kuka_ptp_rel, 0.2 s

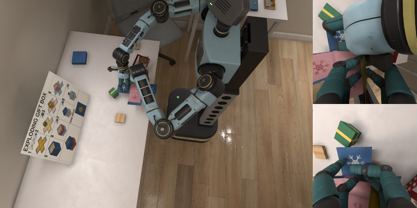R joints 82 -6 -107 52 105 -62 143, 496 104 864, -7 24 -97, 0 -97 -24, 15, tips 19 -49 131, 19 -18 103, -19 3 130, -19 -10 131. L joints 49 45 -60 117 -114 79 -29, 435 87 929, 14 -34 -93, -5 -94 33, 0, tips 18 6 128, 19 -5 129, -19 -4 130, -19 7 130. Torso joints 729. Base. Camera 270 706 2118, 2 -37 -93, -99 -12 2

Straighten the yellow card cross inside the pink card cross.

R: PTP_REL {A1 -0.13, A2 0.07, A3 -0.06, A4 0.04, A5 -0.06, A6 0.12, A7 -0.03}
R: SET_middle({middle_x 0.0, middle_y 7.5, middle_z 2.3})
R: SET_ring({ring_x 0.0, ring_y 1.6, ring_z 0.7})
L: PTP_REL {A1 0.01, A2 -0.02, A3 0.00, A4 -0.05, A5 0.01, A6 0.00, A7 -0.02}
